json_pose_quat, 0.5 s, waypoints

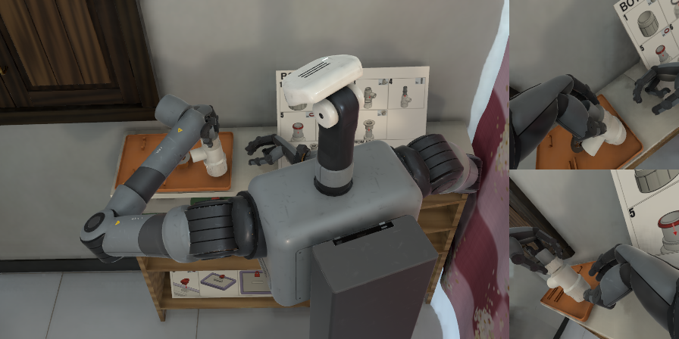R 535 10 93, 20 93 -30, 98 -21 1, 28, tips 17 25 124, 26 69 125, 6 69 125, -13 40 67. L 590 109 162, -6 -16 -99, -88 48 -2, 34, tips 18 -20 124, 26 -69 125, 6 -72 125, -14 -43 56. Base. Camera -551 308 1325, 63 -18 -75, -33 -94 -6
{"right": {"position": [0.535, 0.010, 0.093], "rotation": [0.368, -0.625, -0.511, -0.461], "gripper": 0.028, "thumb": [0.017, 0.025, 0.124], "index": [0.026, 0.069, 0.125], "middle": [0.006, 0.069, 0.125], "ring": [-0.013, 0.040, 0.067]}, "left": {"position": [0.590, 0.109, 0.162], "rotation": [0.068, 0.508, -0.857, 0.052], "gripper": 0.034, "thumb": [0.018, -0.020, 0.124], "index": [0.026, -0.069, 0.125], "middle": [0.006, -0.072, 0.125], "ring": [-0.014, -0.043, 0.056]}, "base": [0.000, 0.000, 0.000]}

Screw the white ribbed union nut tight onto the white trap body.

{"right": {"position": [0.535, 0.006, 0.095], "rotation": [0.369, -0.624, -0.512, -0.461], "gripper": 0.072, "thumb": [0.017, 0.002, 0.123], "index": [0.028, 0.091, 0.125], "middle": [0.006, 0.092, 0.125]}, "left": {"position": [0.596, 0.108, 0.151], "rotation": [0.072, 0.497, -0.863, 0.056], "gripper": 0.021, "thumb": [0.022, -0.058, 0.111], "index": [0.025, -0.051, 0.119], "middle": [0.006, -0.052, 0.117]}}
